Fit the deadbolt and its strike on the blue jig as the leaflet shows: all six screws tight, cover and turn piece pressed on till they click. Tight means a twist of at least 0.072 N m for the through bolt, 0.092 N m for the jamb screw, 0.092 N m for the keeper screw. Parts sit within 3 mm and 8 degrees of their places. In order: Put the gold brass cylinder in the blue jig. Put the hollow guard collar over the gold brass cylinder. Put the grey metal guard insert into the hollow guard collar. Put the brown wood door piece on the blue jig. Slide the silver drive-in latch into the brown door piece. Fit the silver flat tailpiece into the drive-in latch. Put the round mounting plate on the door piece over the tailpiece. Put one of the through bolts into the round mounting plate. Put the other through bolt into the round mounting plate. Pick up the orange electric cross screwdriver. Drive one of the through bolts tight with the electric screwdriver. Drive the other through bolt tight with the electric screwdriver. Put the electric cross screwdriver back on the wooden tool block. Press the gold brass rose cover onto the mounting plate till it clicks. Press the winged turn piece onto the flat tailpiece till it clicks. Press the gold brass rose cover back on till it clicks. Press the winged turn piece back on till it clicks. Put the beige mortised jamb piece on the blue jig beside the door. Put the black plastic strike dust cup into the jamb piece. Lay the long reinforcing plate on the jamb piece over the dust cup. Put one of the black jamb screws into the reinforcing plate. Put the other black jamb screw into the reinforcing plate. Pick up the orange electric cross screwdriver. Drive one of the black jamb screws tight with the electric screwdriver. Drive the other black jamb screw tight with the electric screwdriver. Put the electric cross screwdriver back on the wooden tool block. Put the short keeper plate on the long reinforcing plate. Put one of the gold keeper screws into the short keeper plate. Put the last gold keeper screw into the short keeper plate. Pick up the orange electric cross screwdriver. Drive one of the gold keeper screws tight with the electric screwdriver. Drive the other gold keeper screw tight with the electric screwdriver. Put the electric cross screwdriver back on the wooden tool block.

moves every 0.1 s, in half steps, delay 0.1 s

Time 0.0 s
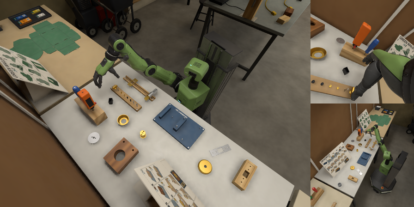C558 R436670394500600500419500441096t515488623i521606624m504606625r487607622e490681431

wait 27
R500496500e500496500
R500490500e500490500
R500480500e500482500
R500474500e500474500
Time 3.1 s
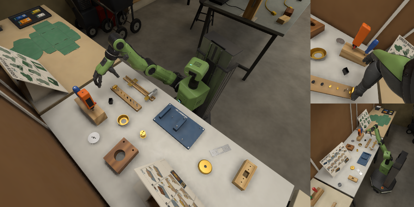C558 R436668394500600500419500441096t515488623i521606624m504606625r487607622e490679431

R500468500e500468500
R500462500e503460501
R500454500e511446509
R500448500e521434514
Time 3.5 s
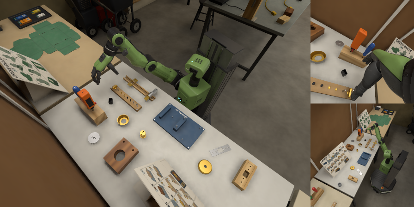C558 R436661394501600499419500441096t515488623i521606624m504606625r487607622e491670432

R500444500e519434513
R499444498e511444507
R497448499e503452503
R499450498e503452501
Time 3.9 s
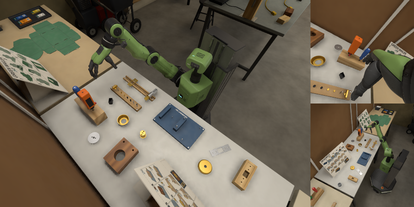C558 R437650394500600499419499441096t515488623i521606624m504606625r487607622e494658434

R500452500e500454500
R499452498e497456499
R497450499e500454500
R497450499e503452501
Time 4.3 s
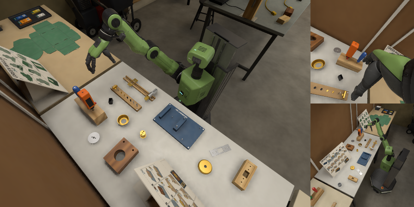C558 R437640394500600499419499441096t515488623i521606624m504606625r487607622e494648434

R500448500e503452501
R500450500e501454502
R499454498e497456499
R497452499e497456499
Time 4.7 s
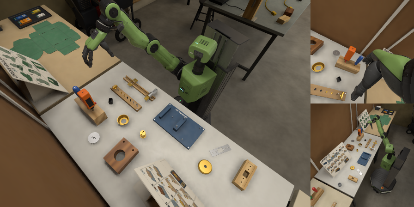C558 R437630394500600499419499441096t515488623i521606624m504606625r487607622e494638434

R497450499e500454500
R500448500e503452501
R500450500e503452501
R499450498e503452501
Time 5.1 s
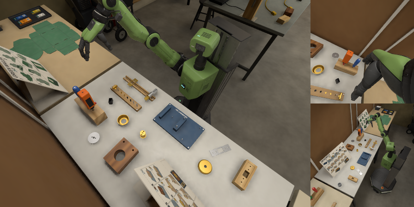C558 R437620394500600499419499441096t515488623i521606624m504606625r487607622e494628434

R497450499e503452501
R499452498e497456499
R500450500e500454500
R497450499e503452501
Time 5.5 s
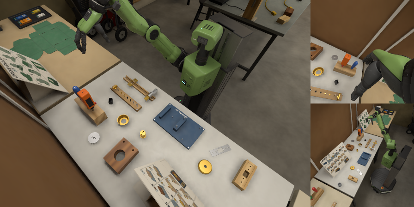C558 R437610394500600499419499441096t515488623i521606624m504606625r487607622e494618434

R498450501e501454502
R500450500e500454500
R499452498e499454498
R499452498e500454500
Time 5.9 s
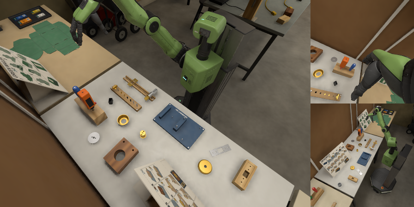C558 R437600394500600499419499441096t515488623i521606624m504606625r487607622e494608434

R499450498e501454502
R500452500e500454500
R500450500e501452502
R497450499e501454502
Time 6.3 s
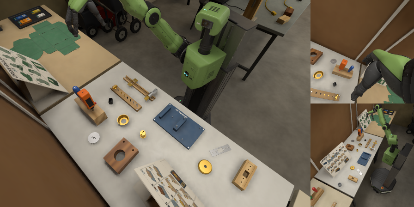C558 R437590394500600499419499441096t515488623i521606624m504606625r487607622e494598434

R497450499e500454500
R500454500e495460497
R500460500e481474485
R499468498e475488481
